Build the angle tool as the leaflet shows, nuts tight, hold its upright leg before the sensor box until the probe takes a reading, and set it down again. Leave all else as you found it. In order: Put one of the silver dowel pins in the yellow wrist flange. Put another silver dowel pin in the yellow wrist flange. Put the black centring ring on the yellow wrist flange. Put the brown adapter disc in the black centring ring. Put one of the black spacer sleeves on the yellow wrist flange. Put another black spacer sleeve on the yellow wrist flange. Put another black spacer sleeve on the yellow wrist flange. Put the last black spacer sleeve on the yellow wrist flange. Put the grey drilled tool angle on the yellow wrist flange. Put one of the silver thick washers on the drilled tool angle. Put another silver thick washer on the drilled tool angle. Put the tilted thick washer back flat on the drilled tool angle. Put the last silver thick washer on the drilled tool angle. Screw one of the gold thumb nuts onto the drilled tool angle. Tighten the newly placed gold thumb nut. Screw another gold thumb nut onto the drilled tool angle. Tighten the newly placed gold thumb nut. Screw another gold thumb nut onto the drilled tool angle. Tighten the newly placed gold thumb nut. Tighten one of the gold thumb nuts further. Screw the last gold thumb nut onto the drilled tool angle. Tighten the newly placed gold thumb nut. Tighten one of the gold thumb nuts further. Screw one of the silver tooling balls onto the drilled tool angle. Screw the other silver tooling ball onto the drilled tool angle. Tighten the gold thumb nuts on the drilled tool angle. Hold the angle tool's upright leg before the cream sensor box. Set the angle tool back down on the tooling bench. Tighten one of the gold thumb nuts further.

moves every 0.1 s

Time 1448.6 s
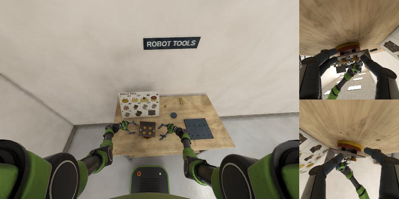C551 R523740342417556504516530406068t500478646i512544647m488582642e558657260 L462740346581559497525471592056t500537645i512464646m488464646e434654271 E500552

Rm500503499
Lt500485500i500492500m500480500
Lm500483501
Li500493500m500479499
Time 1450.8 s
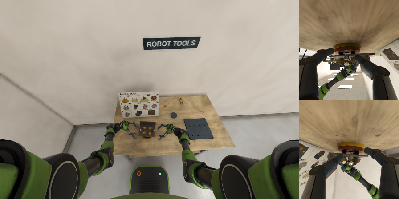C551 R522741342417556505504514401069t500478646i512544647m488585642e557658256 L464741346581558495516486598069t500522645i512456646m488416641e435655269 E500552

R495502501483513500500 L505502499484489501500
R495502500484513500500 L506502498484490500500
R494503500485512500500 L506502499485491500500
R495503500487511500500 L506503498487492500500
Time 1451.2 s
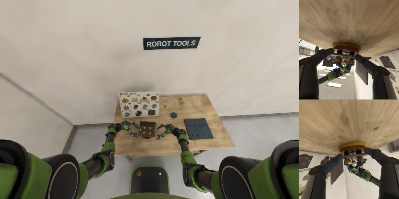C551 R520742343418557506489494401069t500478646i512544647m488585642e555658253 L466742346582557493504506600069t500522645i512456646m488416641e437655267 E500552

R496503499491508500500 L505503498491494501500
R498501499
hold
hold
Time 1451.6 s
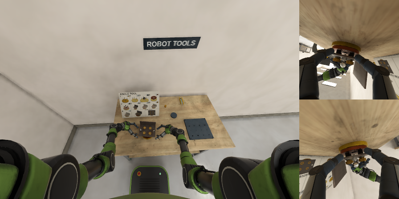C551 R519743343418557507483488402069t500478646i512544647m488585642e555658252 L467743346582558493500512599069t500522645i512456646m488416641e438656266 E500552

L500499499
hold
R499500500 L501500499
R496501500 L503501499
R494502500499499500500 L505503499
R491504500 L507505499499499500500
